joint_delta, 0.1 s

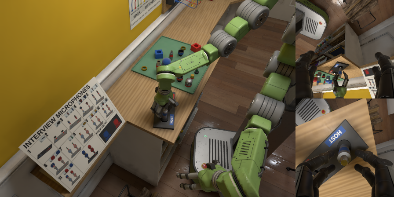R joints -41 36 4 46 147 104 135, 488 159 74, 0 0 -100, 59 81 0, 44, tips 19 -30 147, 18 30 147, -18 30 147, -18 -30 147. L joints 69 -7 58 50 134 162 -101, 304 503 181, 26 -43 -87, 85 52 0, 126, tips 18 74 147, 18 -74 147, -18 -74 147, -18 74 147. Torso joints 835. Base. Camera 435 830 946, 12 -64 -76, -98 -20 0

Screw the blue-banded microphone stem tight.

R497522498462511478273499t500500500i500500500m500500500r500501500 B500500500
